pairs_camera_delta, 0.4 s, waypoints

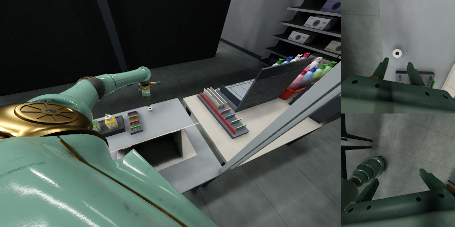R 549 376 -69, 0 66 75, 77 48 -42, 110. L -157 -82 796, -1 67 74, 18 73 -66, 50. Base. Head 39 49. Camera 635, 0 -66 -75

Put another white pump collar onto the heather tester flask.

R: position x=-1 y=+0 z=+0 | L: position x=+3 y=+47 z=+60 rotation rx=+0.7 ry=+4.0 rz=+3.9 | head pan=-0.1 tilt=-0.1
